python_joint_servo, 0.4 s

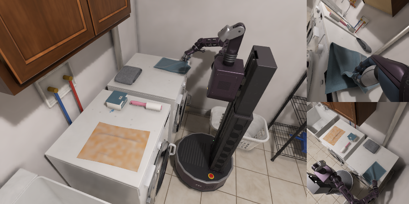R joints 77 104 -95 84 150 -57 -87, 340 -490 897, 20 15 -97, 74 63 25, 0, tips 9 40 101, 19 48 105, 2 51 106, -11 43 103, -23 44 92. Torso joints 603. Camera 169 944 1672, 24 -70 -67, -95 -32 0
arm.servo_j([1.340, 1.822, -1.665, 1.467, 2.621, -0.990, -1.525])
arm.gripper.move(0.000)
arm.move_thumb(0.009, 0.040, 0.101)
arm.move_index(0.019, 0.048, 0.105)
arm.move_middle(0.002, 0.051, 0.106)
arm.move_ring(-0.011, 0.043, 0.103)
arm.move_little(-0.023, 0.044, 0.092)
torso.move(0.603)

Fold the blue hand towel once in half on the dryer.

arm.servo_j([1.421, 1.848, -1.728, 1.487, 2.600, -1.001, -1.515])
arm.move_thumb(0.018, 0.070, 0.081)
arm.move_index(0.016, 0.027, 0.094)
arm.move_middle(0.004, 0.036, 0.100)
arm.move_ring(-0.011, 0.042, 0.102)
torso.move(0.601)
